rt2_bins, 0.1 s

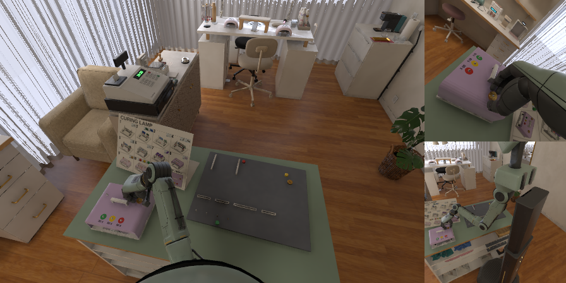R 594 226 109, 2 3 -100, 42 91 4, 27, tips 19 33 149, 31 79 150, 8 79 150, -13 48 80. Base. Camera 111 -13 921, 69 -11 -72, -16 -99 0

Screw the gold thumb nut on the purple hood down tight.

0 128 128 128 128 129 126 195 128 128 128 128 128 128 128 128 128 128 128 128 128 128 128
